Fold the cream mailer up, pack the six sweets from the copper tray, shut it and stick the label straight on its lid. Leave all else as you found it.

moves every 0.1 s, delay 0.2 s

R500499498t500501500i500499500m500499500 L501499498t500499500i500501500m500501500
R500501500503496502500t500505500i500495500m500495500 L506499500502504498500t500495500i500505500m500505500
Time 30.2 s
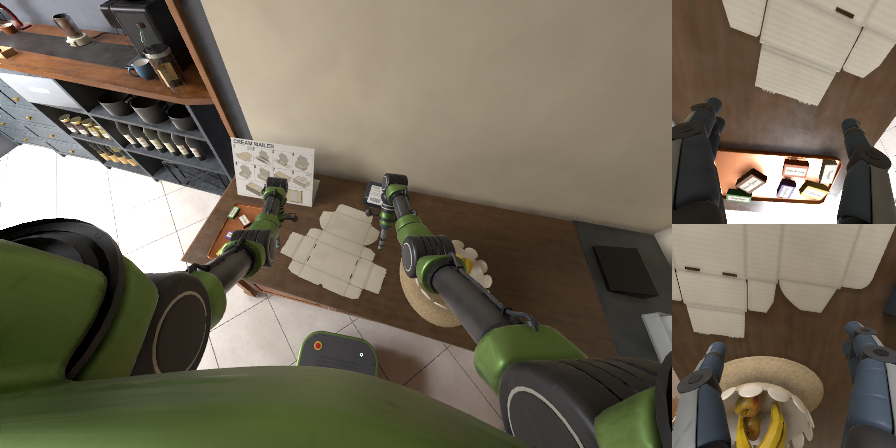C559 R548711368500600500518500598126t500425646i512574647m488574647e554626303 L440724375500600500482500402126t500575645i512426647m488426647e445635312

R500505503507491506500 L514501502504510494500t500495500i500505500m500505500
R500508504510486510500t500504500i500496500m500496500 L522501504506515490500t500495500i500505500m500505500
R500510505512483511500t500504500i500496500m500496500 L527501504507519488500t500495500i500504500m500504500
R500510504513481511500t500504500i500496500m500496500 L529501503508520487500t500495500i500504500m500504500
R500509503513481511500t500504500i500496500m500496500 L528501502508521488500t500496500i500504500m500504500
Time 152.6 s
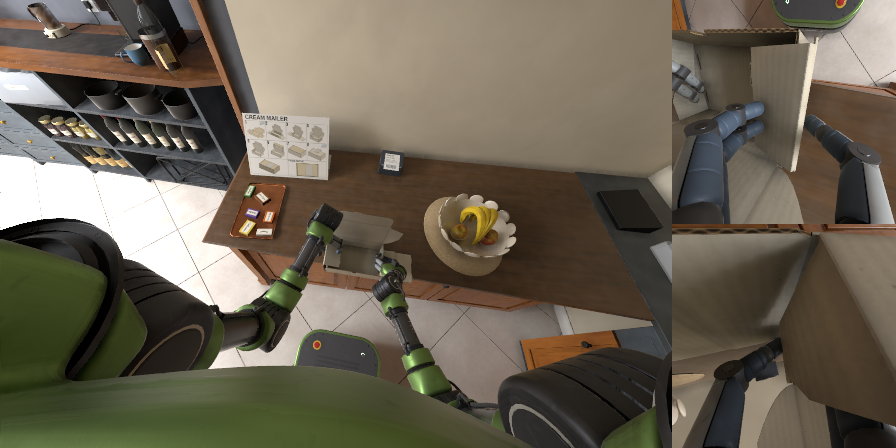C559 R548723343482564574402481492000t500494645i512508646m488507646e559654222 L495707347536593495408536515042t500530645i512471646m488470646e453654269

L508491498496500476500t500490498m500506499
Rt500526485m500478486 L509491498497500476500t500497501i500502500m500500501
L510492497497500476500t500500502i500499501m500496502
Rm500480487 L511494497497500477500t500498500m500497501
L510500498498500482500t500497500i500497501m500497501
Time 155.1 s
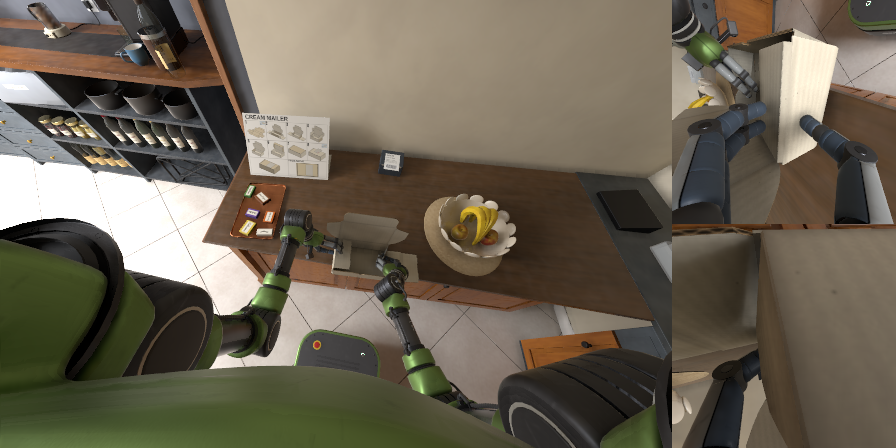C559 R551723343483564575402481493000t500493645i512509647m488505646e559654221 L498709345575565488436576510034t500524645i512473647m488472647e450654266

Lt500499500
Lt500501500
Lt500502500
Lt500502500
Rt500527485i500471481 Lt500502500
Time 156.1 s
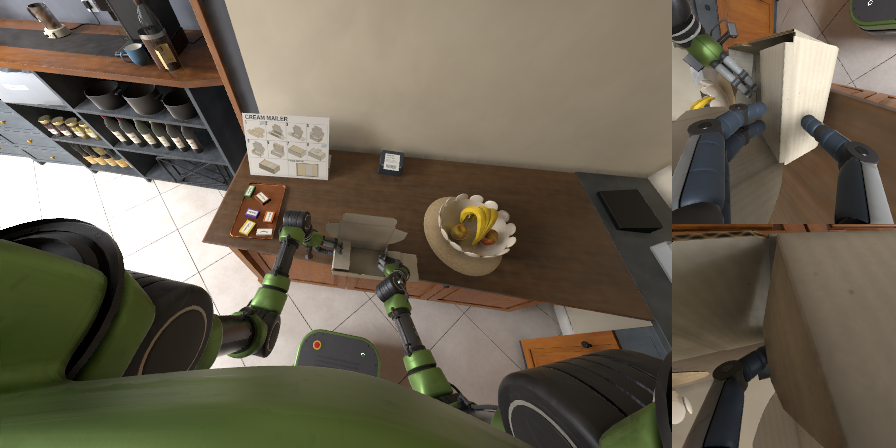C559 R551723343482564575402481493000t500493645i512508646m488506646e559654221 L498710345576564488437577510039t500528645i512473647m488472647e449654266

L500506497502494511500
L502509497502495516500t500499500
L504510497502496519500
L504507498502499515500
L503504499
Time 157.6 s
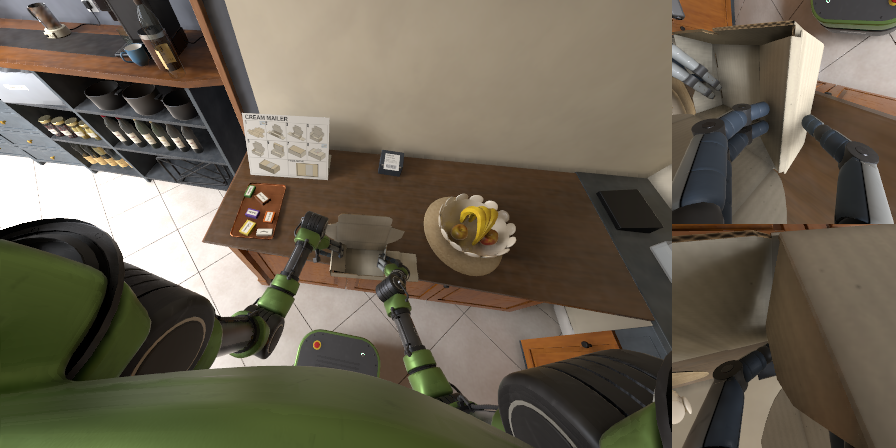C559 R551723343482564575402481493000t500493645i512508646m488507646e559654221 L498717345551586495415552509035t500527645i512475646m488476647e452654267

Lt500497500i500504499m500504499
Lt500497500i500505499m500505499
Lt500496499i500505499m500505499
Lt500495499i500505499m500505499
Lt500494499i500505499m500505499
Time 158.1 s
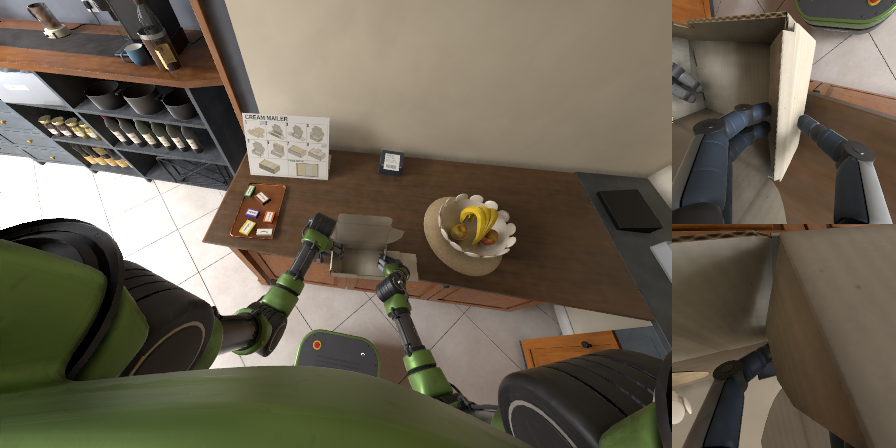C559 R551723343482564575402481493000t500493645i512508646m488507646e559654221 L498719345545589496411545509026t500523644i512479646m488479646e453654268

Lt500493499i500505499m500505499
Lt500492498i500506499m500505499
Lt500491498i500506499m500506499
hold
Lt500495499i500502500m500502500
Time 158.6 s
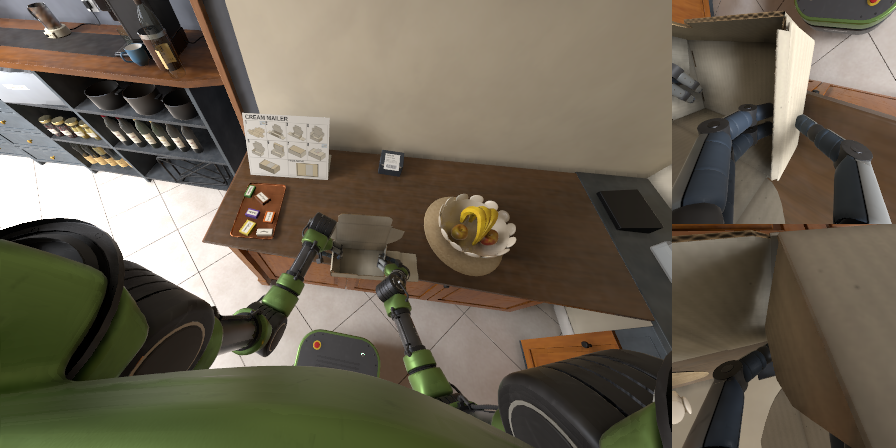C559 R551723343482564575402481493000t500493645i512508646m488507646e559654221 L498719345545589496411545509018t500519644i512484645m488484645e453654268

Lt500498500i500499500m500499500
Lt500500501i500498500m500498500
Lt500501500i500498500m500498500
Lm500498500
Ri500473483 Li500499500
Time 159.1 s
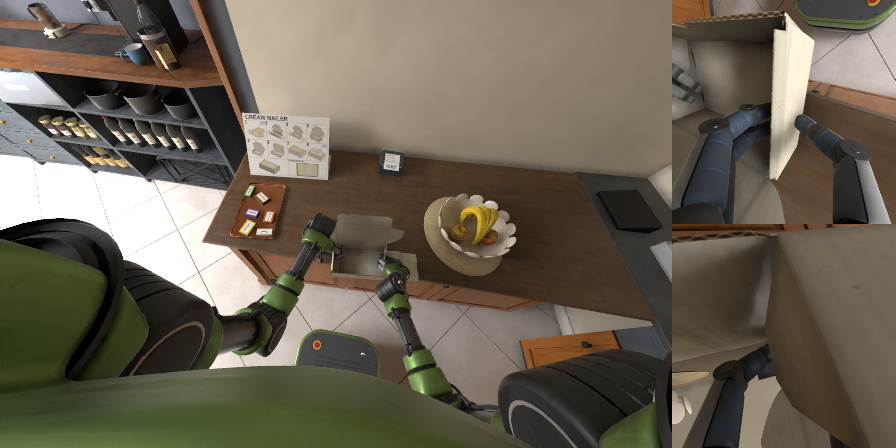C559 R551723343482564575402481493000t500493645i512508646m488507646e559654221 L498719345545589496411545509022t500521645i512482646m488482646e453654268

Lt500500501
hold
hold
Lm500500501
R499501499502500500500
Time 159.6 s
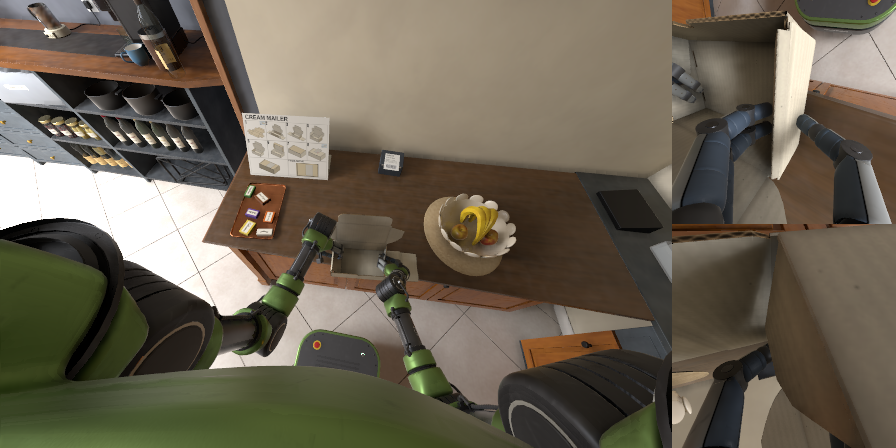C559 R551723343482564575402481493000t500493645i512508646m488507646e559654221 L498719345545589496411545509025t500522646i512480646m488480646e453654268

R499503498507500499500
R499505497509499499500 Li500500501
R499504497508499499500
R499503498 Lt500500499
hold
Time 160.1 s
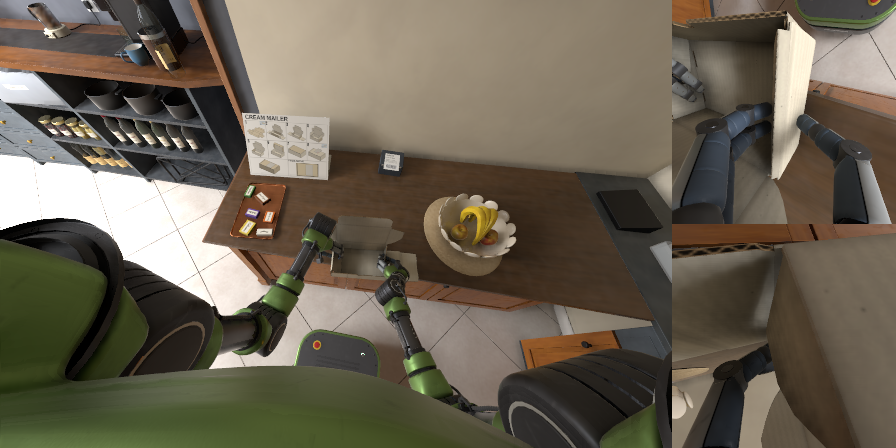C559 R551724343483559579402483492000t500493645i512508646m488507646e559653220 L498719345545589496411545509026t500522646i512479647m488479647e453654268

hold
Lt500499500
L500500499500500501500t500497500i500503499m500502499
L501502499500499507500t500488497i500510497m500510497
L501505499501499515500t500477491i500518493m500518493
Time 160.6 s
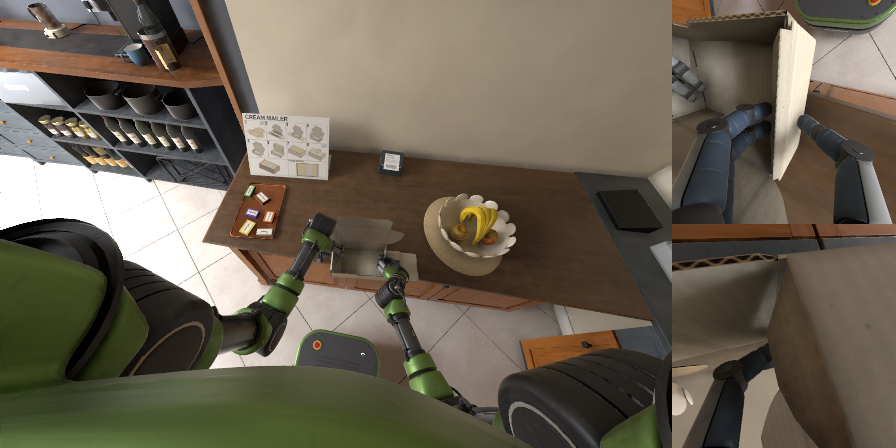C559 R551724343483557580402483491000t500493645i512508645m488507646e559653220 L498719345545589496411545509026t500523645i512479647m488480647e453654268

L502507499502499521500t500471486i500522491m500522491
L504507500503499525500
L506506500503499526500t500477488i500515494m500515494
L507506499502499525500t500477489
L505506500501500512500
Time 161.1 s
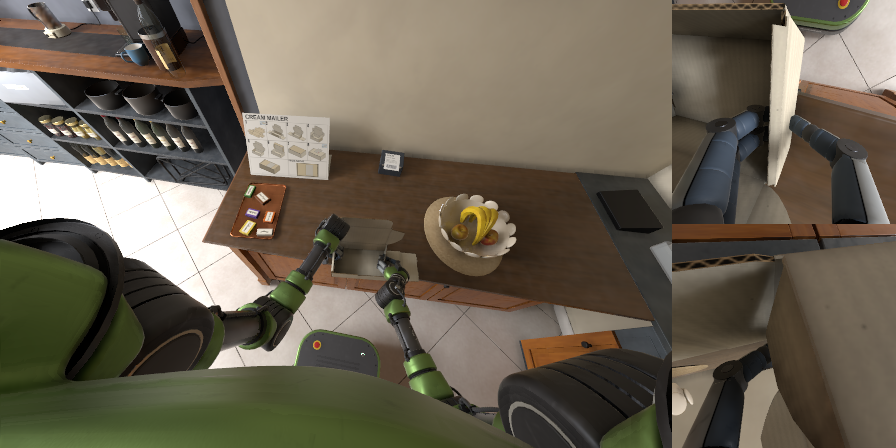C559 R551724343483557580402483491000t500493645i512507645m488507646e560653220 L498722345520598498402520508003t500512641i512492642m488492642e458653273

L502506500500500497500t500477488m500512495
L499505500499500484500t500476487i500513494m500513494
L498505500498500478500
L497505500498500476500
L497505500498500476500
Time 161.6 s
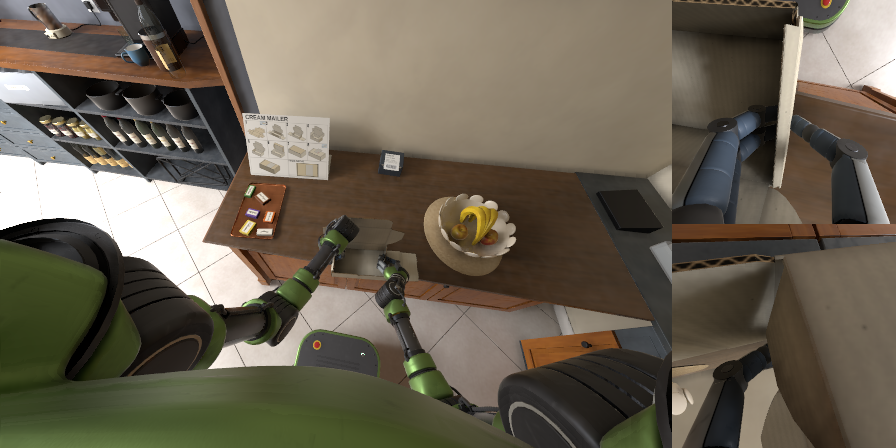C559 R551724343483557580402483491000t500493645i512507645m488507646e560653220 L497722346521598498402521508003t500512641i512492642m488492642e458653273

L498504500498500476500
L498504500498500477500t500479490i500517492m500517492
L499504499499500482500
Rt500527484i500474484m500478487 L501503499500500490500
L502503499501500500500t500482492i500520490m500520490
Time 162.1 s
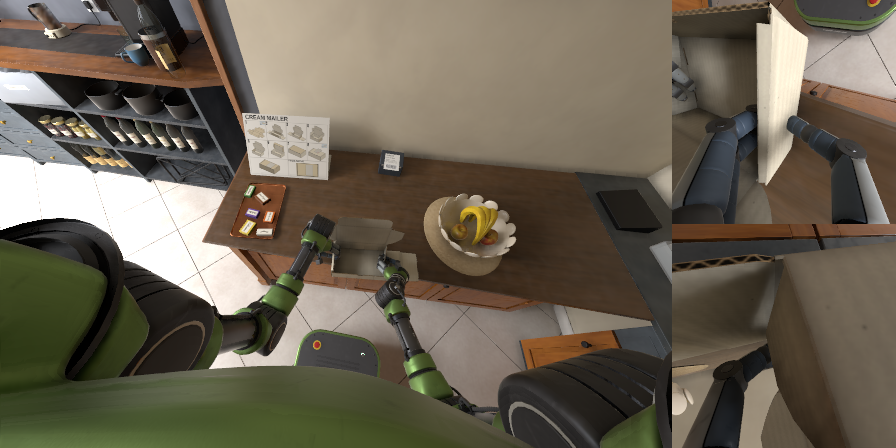C559 R551724343483557580402483491000t500493645i512507645m488507646e560653220 L497722345547588496412548507003t500510640i512490644m488490644e453654268

L504502499501500509500
L505502499501500515500
L505502499501500518500
L505503499501500518500
L505503499501500518500
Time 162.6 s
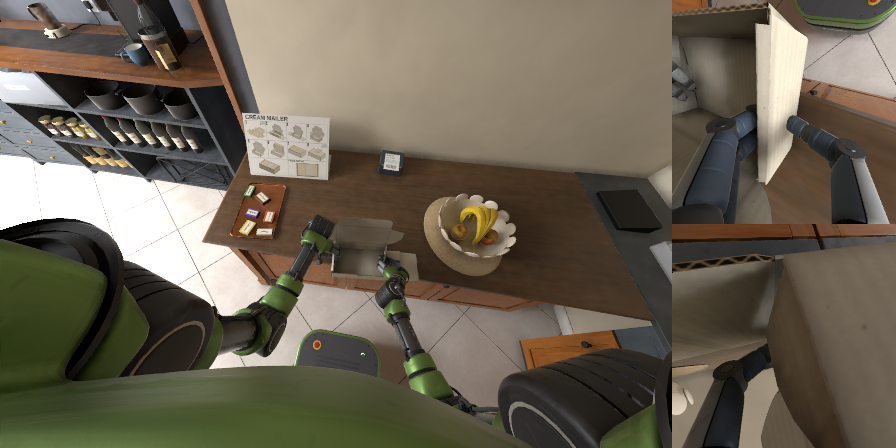C559 R551724343483557580402483491000t500493645i512507645m488507646e560653220 L497722345540591497409540507003t500510641i512490644m488490644e453654269

L504503499501500513500
hold
hold
hold
hold
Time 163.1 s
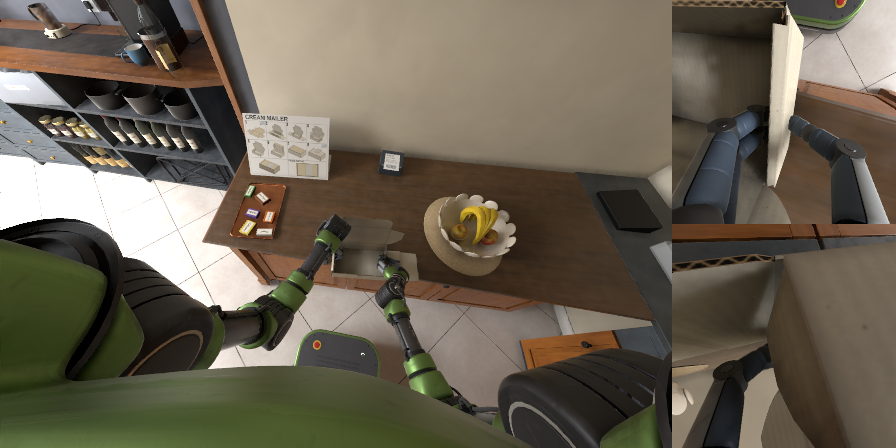C559 R551724343483557580402483491000t500493645i512507645m488507646e559653220 L497722345525597498403525508003t500511641i512491643m488491643e456653272

L502507499500500504500
L503509499500500508500
L503512499501500511500
L503514499501500512500t500478488i500515493m500515493
hold
hold
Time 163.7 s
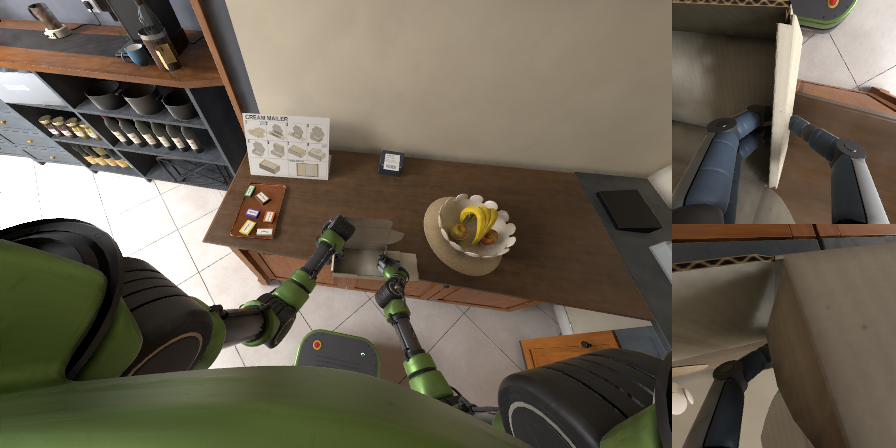C559 R551724343483557580402483491000t500493645i512507645m488507646e560653221 L497722346518598499402518508002t500511641i512492643m488492643e458653274

hold
hold
L502507499
L502504499499501500500
R499502499500502500500 L503503503499503500500
R499502498500505500500 L503503507499506501500
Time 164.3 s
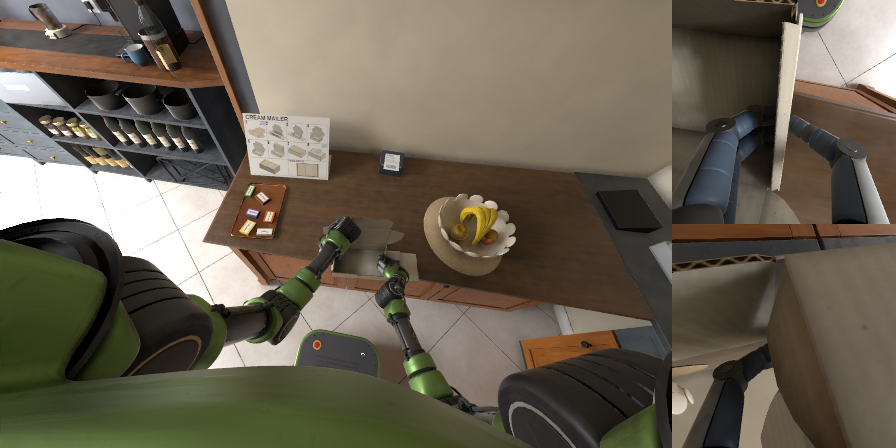C559 R551724343483557580402483491000t500493645i512507645m488507646e560653221 L497722346511599500401511508002t500511640i512491643m488491643e460652275

R499502497500507500500 L504503511500508500500
R500502496500508500500 L505503513500509500500
L504503510
hold
Ri500475485
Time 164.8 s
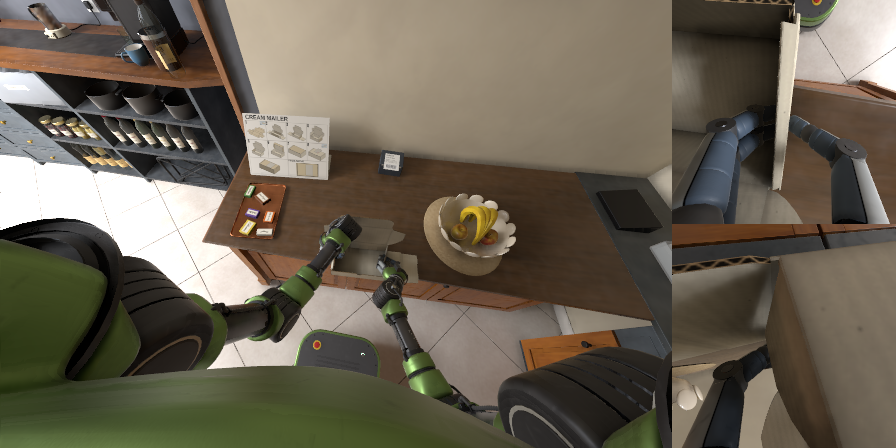C559 R551724342489557581401483499000t500493645i512507645m488507646e560653221 L498722348511599498402511516003t500511641i512491643m488491643e461651277

hold
hold
L502502501500500496500t500489495i500508497m500508497
L503501501499500493500t500499500i500501500m500501500
L503500500499500493500t500501500i500499500m500499500
hold
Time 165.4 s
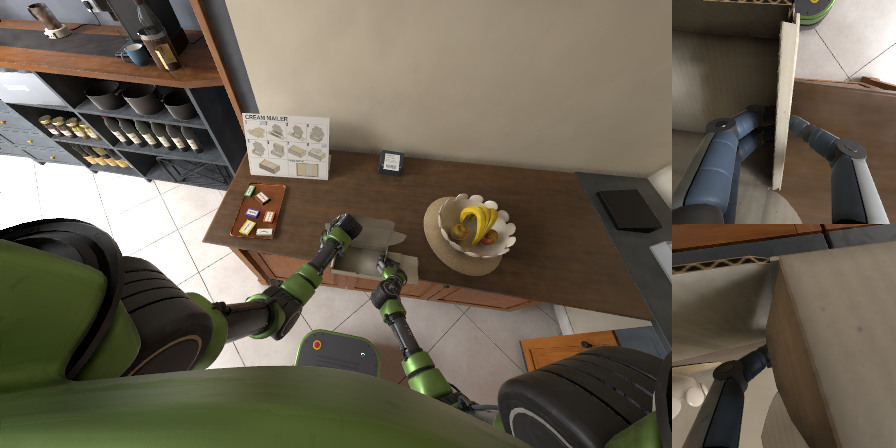C559 R552724342491557582401483501000t500493645i512507645m488507646e560653221 L498722349512599497402512517003t500512641i512491643m488491643e461652277

L502501500
hold
Lt500496499
hold
Lt500495499
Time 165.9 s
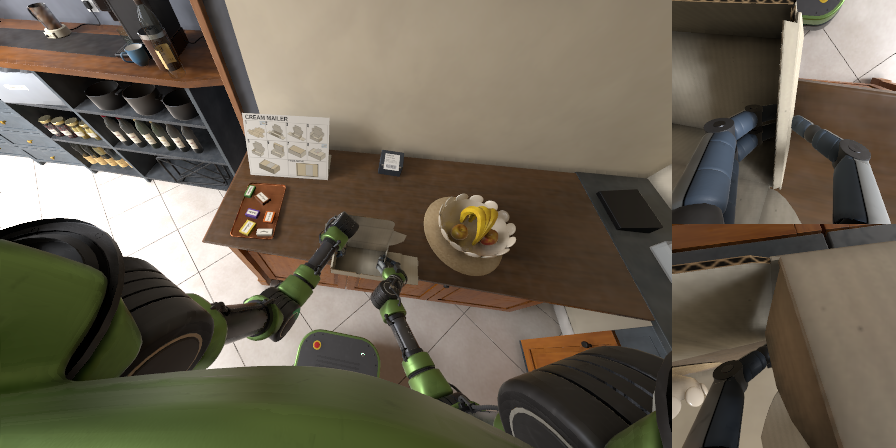C559 R552724342491557581401483501000t500493645i512507645m488507646e560653221 L499722349517599497403517517009t500515642i512489644m488489643e460652276

Lt500494498i500502499m500502499
L501500499500500496500t500503502i500497502m500497502
L499500496499499491500t500499501i500500501m500500501
L498500495498499486500t500495499i500504499m500504499
L496500496497499483500t500493498
L496501498497499481500t500492498i500506499m500506499
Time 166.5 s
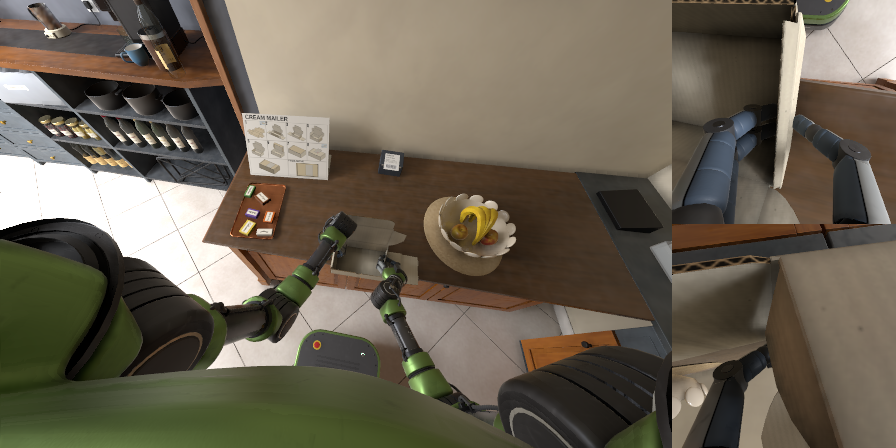C559 R551724342491557581401483501000t500493645i512507645m488507646e560653221 L499722348524597496404524516011t500516643i512488645m488488645e458652274

L497501500497499481500m500504499
L498500500498500484500t500493498i500505499m500505499
L499500500499500489500t500493498i500506498m500506498
L500500499500500498500
L502500499501500508500
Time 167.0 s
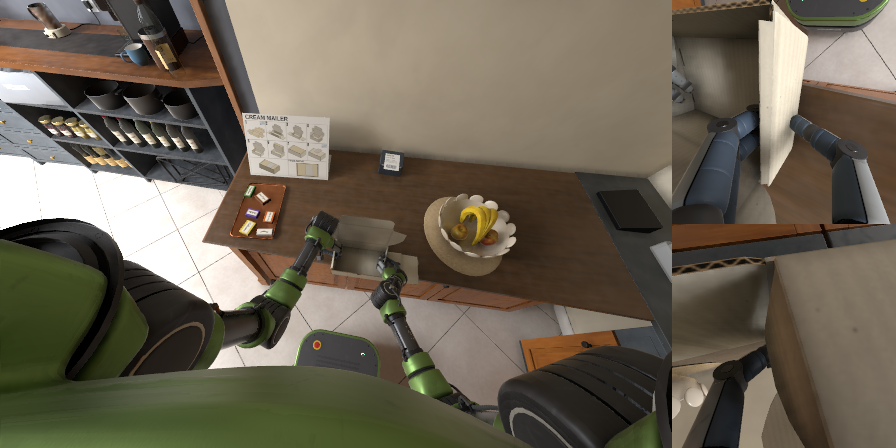C559 R552724342491557581401483501000t500493645i512507645m488507646e560653221 L498722348543590493411544514007t500514642i512490645m488490645e455653272

L503500499502500515500
L504501499503500519500i500506497
L503501499503500517500
L502501499502500512500
hold
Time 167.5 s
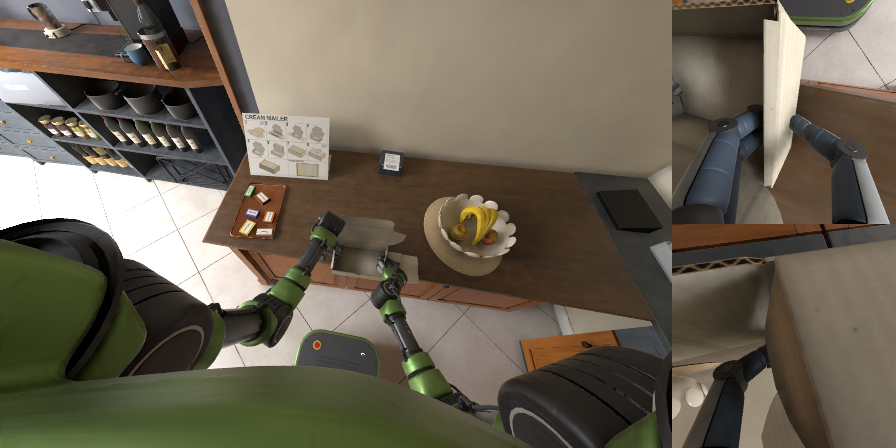C559 R552724342491557581401483501000t500493645i512507645m488507646e560653221 L498722348531595495406532515005t500513642i512491645m488491645e456653273

Lt500493498
Li500505499
hold
L500501499500500499500
Rt500528483i500476486m500477486 L500501499499500493500i500505498
L499501499498500486500
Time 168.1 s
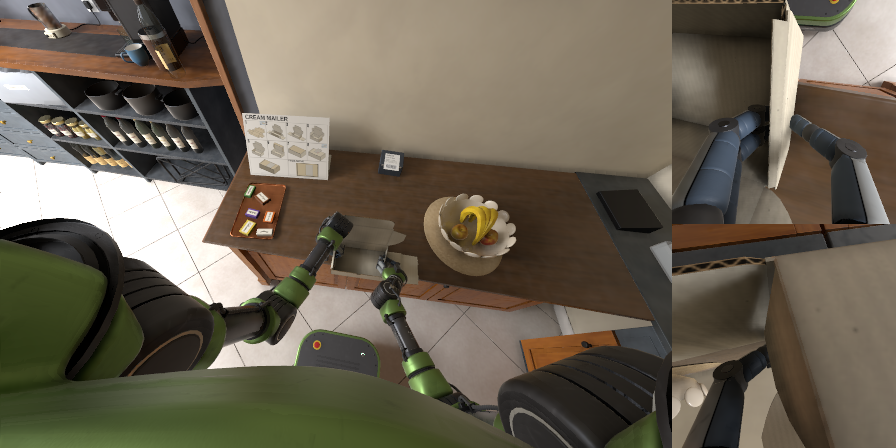C559 R551724342491557581401483501000t500493645i512507645m488507646e560653221 L498722348524597496404524515005t500514643i512491645m488492644e458652274

L498501499497500481500
L498501500497500480500
L499501500498500485500
L500501499499500491500
hold
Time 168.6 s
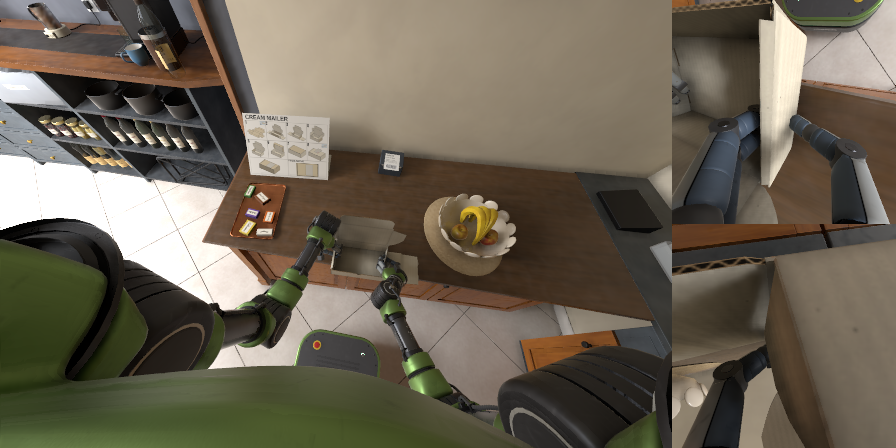C559 R552724342491557581401483501000t500493645i512507645m488507646e560653221 L498722348542591493410542514005t500513643i512491645m488491645e455653272

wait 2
Rt500522488i500481490m500482490
Rt500508497i500493497m500494497
Rt500499500i500501500m500501500
Rt500498500i500502500m500502500
Rt500497500i500503500m500503500
Rt500496500i500504500m500504500
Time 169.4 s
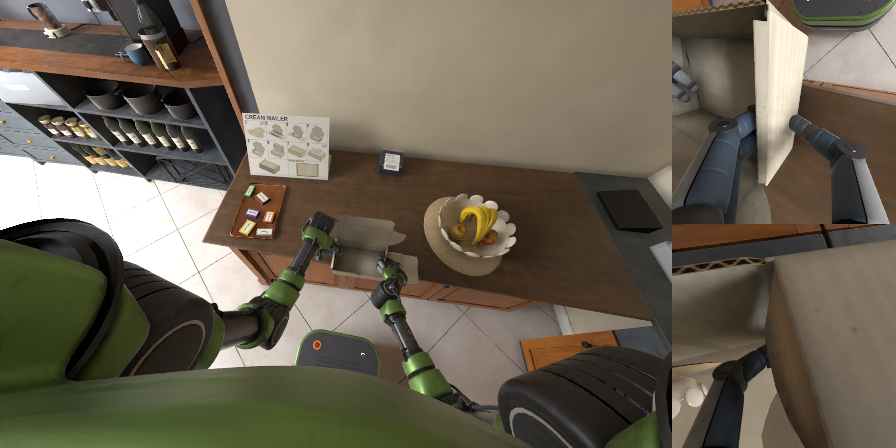C559 R551724342491557581401483501000t500492645i512509646m488509647e560653221 L498722348546589493413547514006t500513643i512490645m488490645e454653271

Rt500490500i500511501m500508500
Rt500489500i500513502m500507500
Rt500494500i500513502
Ri500510501
R500497499t500501500 Li500507497m500507497
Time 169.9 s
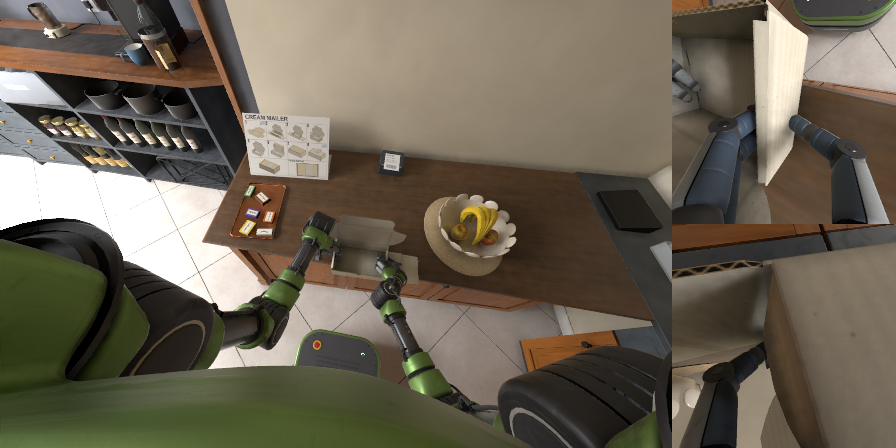C559 R551724342490557581401483500020t500481645i512518646m488516646e560653221 L498722348546588492413547514006t500513642i512490645m488490645e454653271

R499478496i500501500m500499500
R497458493500500500500t500506498i500492499m500495499
R494444490498499503500t500512495i500487497m500491497
R489445489495497506500t500514494i500486496m500489496
R484458489491495510500t500495502i500499501m500505501
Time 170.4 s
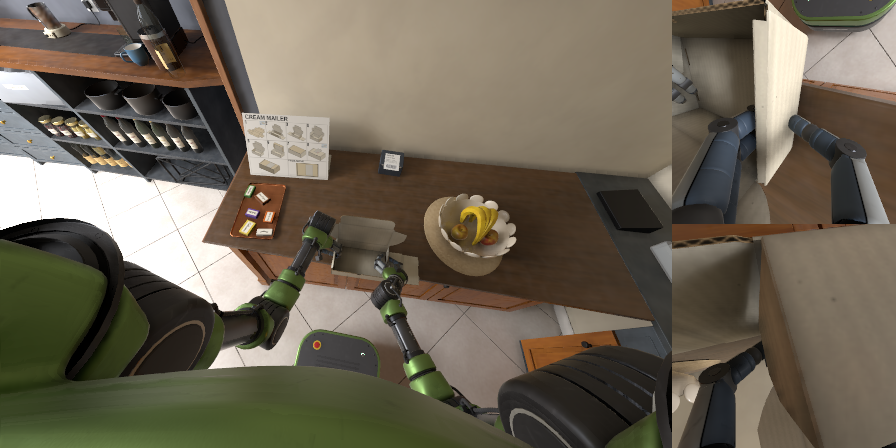C559 R551719341490558581401483500021t500482645i512523646m488516646e561653218 L498722348546588492413547514005t500513642i512490645m488490645e454653271

R479472490488492513500
R477483490486491516500
R475487491485490517500 Lt500495499i500508496
R475489491485490518500i500501500
R475489491484490518500
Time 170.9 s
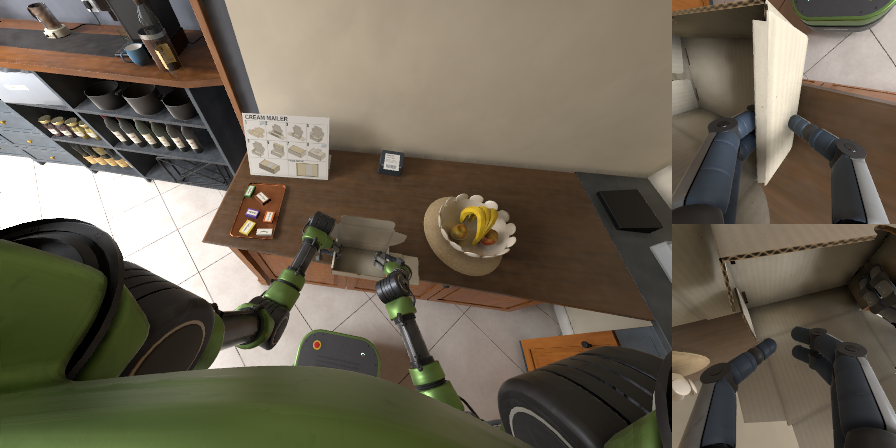C559 R544703336475566571405468496018t500482645i512517646m488517646e561652213 L498722348546588492413547514005t500513642i512490645m488490645e454653271

R475490491484490517500
R475490491484490517500
R475492492485490517500
R473493493486489518500
R465496496490488519500
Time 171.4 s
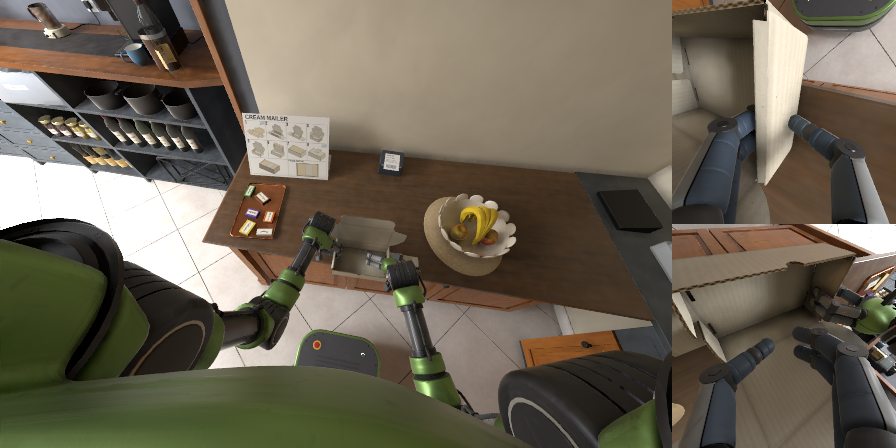C559 R533700332450570551417445494020t500481645i512518646m488518646e558653218 L498722348546588492413547514006t500513643i512490645m488490645e454653271

R456501499496486519500
R448506503501486519500
R444510505504486519500
R440512506504489515500
R440514506504492511500
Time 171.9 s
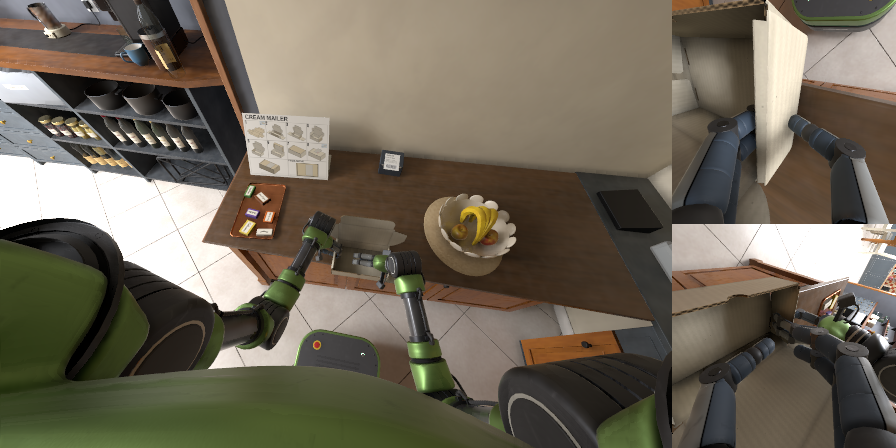C559 R517699331426558534435425487020t500481645i512518646m488518646e557654225 L498722348546588492413547514006t500513643i512490645m488490645e454653271

R451514505
R468515503501498503500
R484516501
R494516500
R498512499
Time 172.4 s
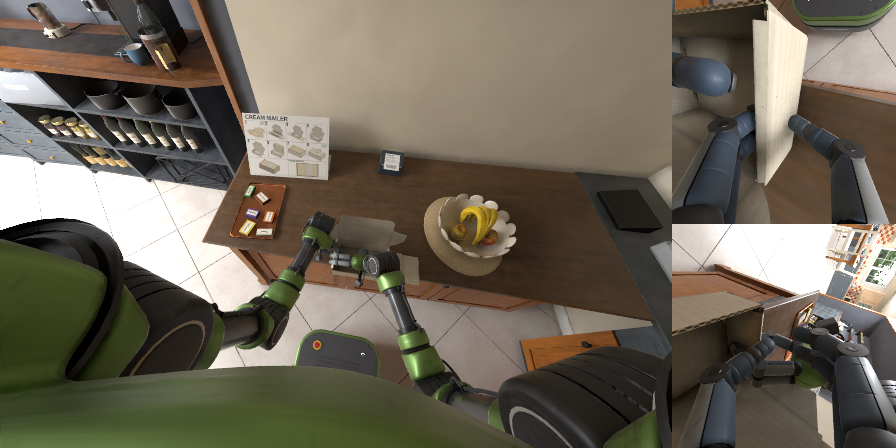C559 R498704333417547529446419478020t500481645i512518646m488518646e557655231 L498722348546588492413547514006t500513643i512490645m488490645e454653271

hold
Rt500494502
R500504498t500492503
Rt500490503
Rt500489503
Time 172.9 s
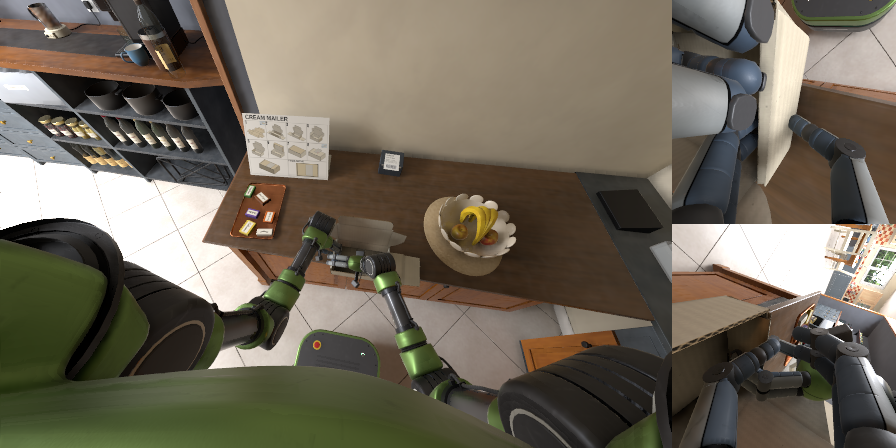C559 R496707334416547529447418478013t500487643i512518646m488518646e557655232 L498722348546588493413547514005t500513643i512490645m488490645e454653271

Rt500487504
Rt500486504 Lt500496499m500509496
R500501498t500485504 L501500499t500498499i500504498m500504498
R500495498t500484504 L503498496500498500500t500499500i500501500m500500501
R499493499t500483504 L503497495t500501500i500498500m500499500
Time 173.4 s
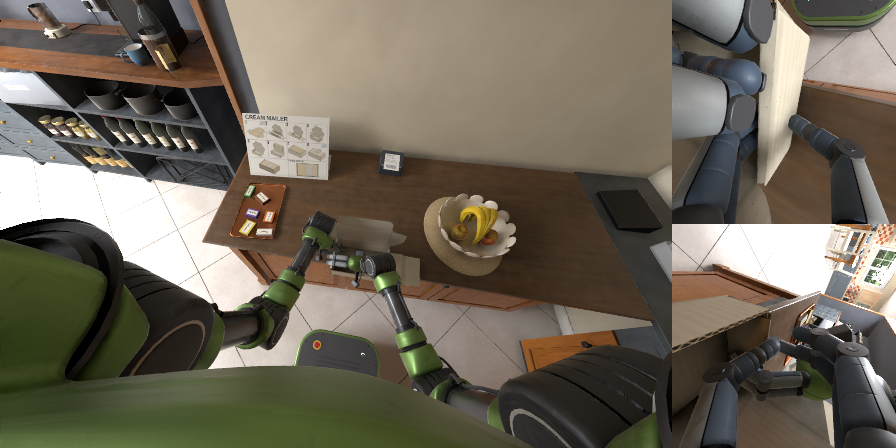C559 R496707334416547529447418478014t500487643i512518646m488518646e557655232 L498722348546588492413547514005t500513643i512490645m488490645e454653271

Rt500484504 L503497495t500503500i500497500m500497500
hold
Rt500489503
Rt500491502 Lm500501499
hold
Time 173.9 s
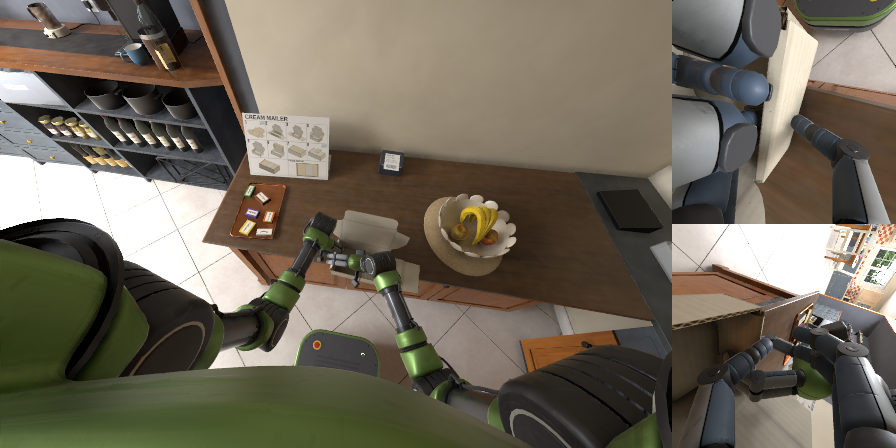C559 R496705334416547529447418478022t500478646i512518646m488518646e557655232 L499721347546588493413547513014t500517643i512487646m488485646e454653270

R501502499t500492502 Lm500502499
Rt500493502 Lm500503499
R501503499t500494501 Lm500503498
R501508498t500494501 Lt500498500
R501512498t500495501 Lm500504498
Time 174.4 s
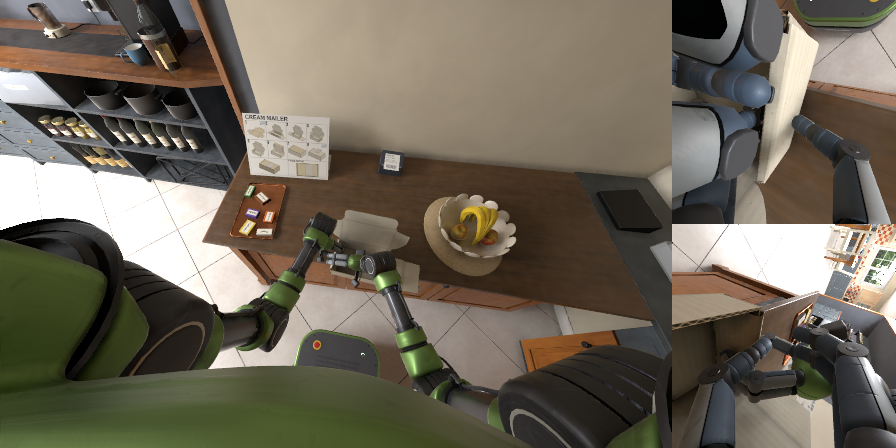C559 R496705334416547528447418478023t500478647i512518646m488518646e557655232 L499721347546588493413547513014t500517643i512486646m488484646e454653270

R501512498
Rt500492502
Lm500504499
Rt500487503
hold
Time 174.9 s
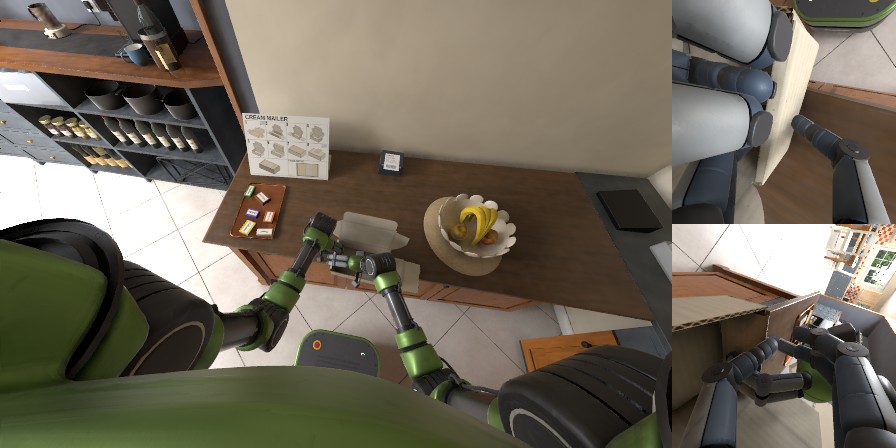C559 R496707334416547529447418478016t500485644i512518646m488518646e557655232 L499721347546588493413547513013t500516643i512486645m488485645e454654270

Rt500485504 Lm500504499
Rt500484504
Rt500483504
R500505501t500482504 L500501502t500498499
R500504505t500481504 L501501506
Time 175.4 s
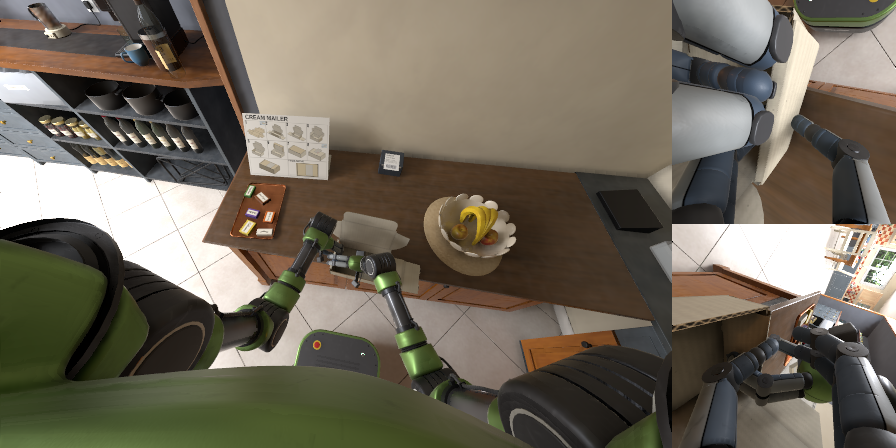C559 R496707334416547529447418478015t500485644i512518646m488518646e557655232 L499721347546588493413547513013t500516643i512486645m488486645e454654270

R501504509 L502501510
R501505511t500480504 L503501513
R501506510t500480504 L503501512
R501506506t500480504
Rt500479505 Lt500499500
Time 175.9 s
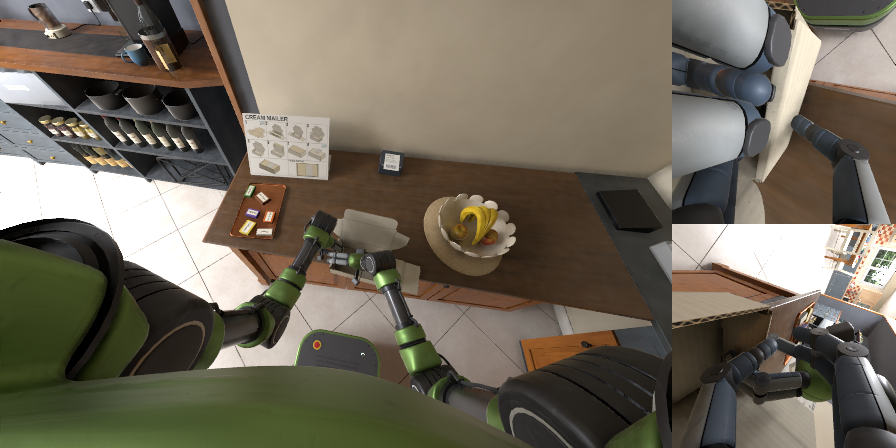C559 R497707337416547529447418478017t500484644i512518646m488518646e557655235 L500722349546588493413547513012t500516643i512486645m488487645e455653273

Rt500478505
hold
Rt500477504 Lm500502500
Rt500477504 Lt500505502i500501501m500498501
Rt500476504 L499501501i500502501m500497501
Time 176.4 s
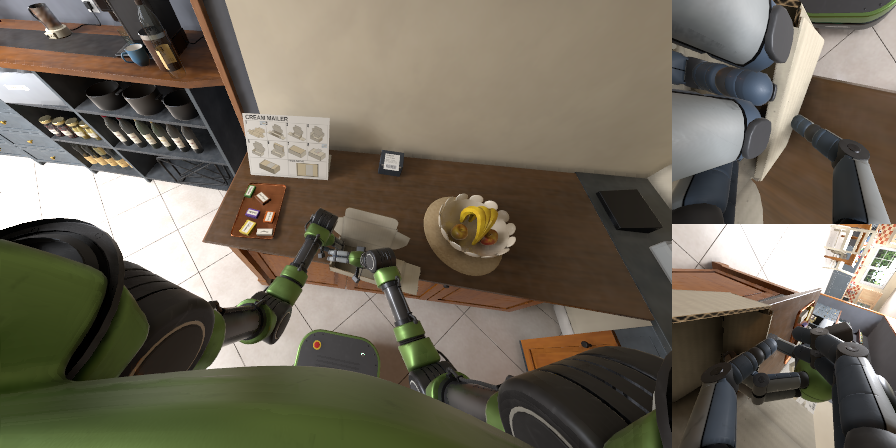C559 R497707338416547529447418478017t500483645i512518646m488518646e556655236 L500722351546588493413547513012t500516643i512486645m488487645e455653275

L498501501t500505502i500503501
Rt500475504 L496502501i500504500
L496502501i500501500
Rt500474504 Lt500497499i500502499m500503499
Lt500493498i500504498m500505498
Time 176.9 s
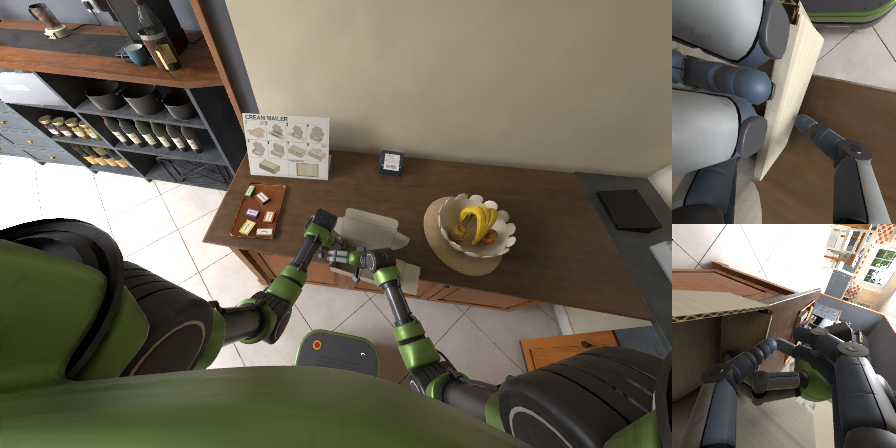C559 R497707338416547529447418478017t500483645i512518646m488518646e556655236 L500722351546588493413547513019t500521645i512488647m488483646e455653275

Rt500474504 Lt500493498i500505498m500506498
Rt500473504 Li500505498
Lt500497499i500505498m500506499
L498500500i500505499
Rt500472504
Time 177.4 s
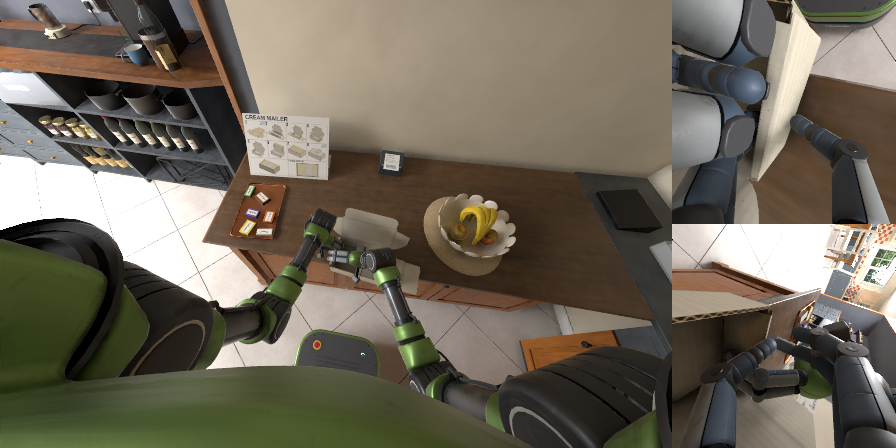C559 R497707338416546529447418478018t500483645i512518646m488518646e556655236 L499722351546588493413547513010t500515643i512489646m488485646e455653275

Lt500498500i500505498
Li500506498m500506498
Rt500471504
Lt500495498i500508497m500509497
Lt500494498i500509496
Lt500494498i500510496m500510497
Rt500471503
hold
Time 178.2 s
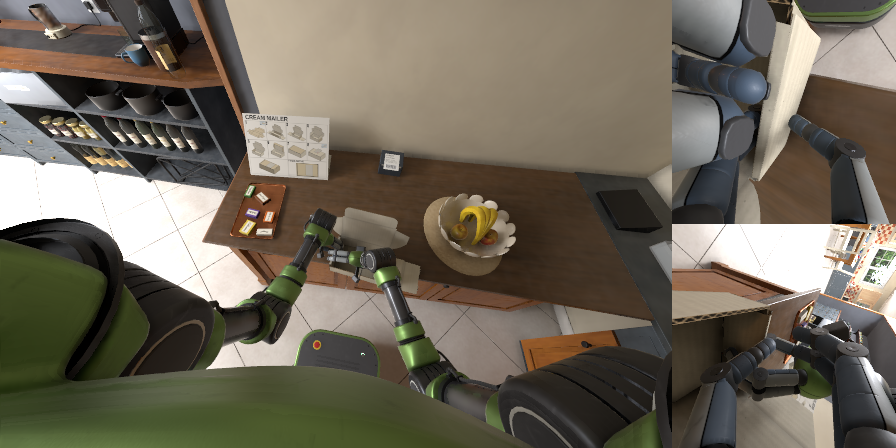C559 R497706338416546529447418478019t500482645i512518646m488518646e556655236 L499722352546588493413547513006t500513643i512491646m488487646e455653275

Rt500470503
Lt500494498
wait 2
Lt500496498i500507497m500507497
Rt500470503 Lt500497500i500506498m500506498
Lt500498500
Lt500499500i500505498m500505498
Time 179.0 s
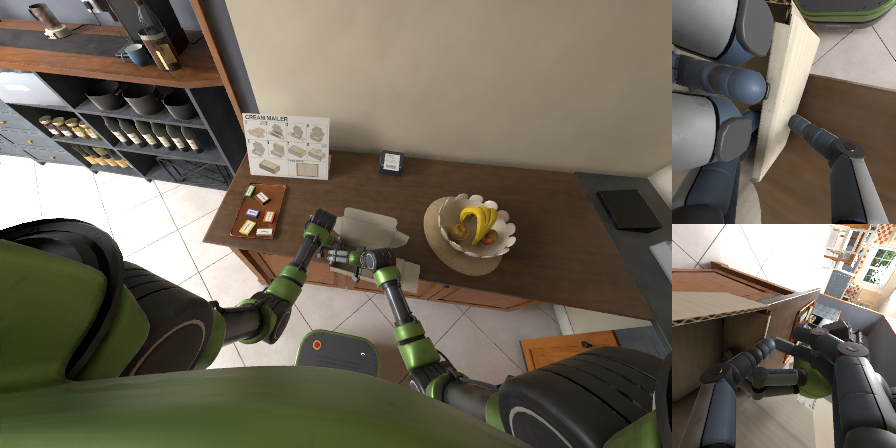C559 R497706338416546529447418478019t500481646i512518646m488518646e556655236 L499722352546588494413547513007t500513644i512491646m488487646e455653275

hold
Lm500504498
Li500504498
Lt500499500
R500510500
R500513500
R500515499
Rt500469503 Lm500504499
hold
Rt500466504
